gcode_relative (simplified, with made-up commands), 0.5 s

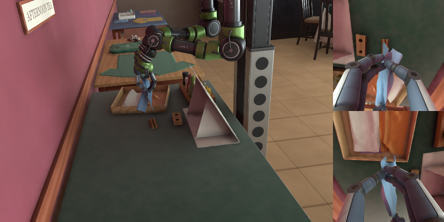R 433 -99 202, -1 0 -100, -100 4 1, 0, tips 0 -14 144, 12 -2 144, -12 -3 145. L 438 88 203, -1 0 -100, 100 5 -1, 0, tips 0 0 143, 12 -16 144, -12 -10 146. Base. Camera 456 1499 743, -7 -90 -42, -99 11 -7

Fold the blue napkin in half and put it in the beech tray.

T1 G91 G1 X-0.3 Y-0.5 Z0.1
T2 G91 G1 X-0.3 Y-0.5 Z0.2
M100 (base) 4.0 -100.4 0.0
